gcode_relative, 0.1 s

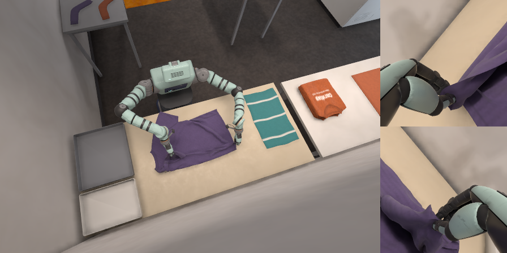R 648 -178 133, 10 1 -99, 99 8 11, 0, tips 14 37 103, 18 49 105, 4 45 104. L 702 322 67, 5 0 -100, -100 6 -5, 0, tips 16 -36 103, 19 -48 106, 7 -45 105. Base. Camera 937 -164 1430, -32 13 -94, 30 95 3

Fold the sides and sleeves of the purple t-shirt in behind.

T1 G91 G1 X13.4 Y-1.0 Z7.9 A-0.1 B-1.0 C0.0 S0.0
T2 G91 G1 X4.9 Y0.2 Z3.4 A0.1 B-0.3 C0.0 S0.0
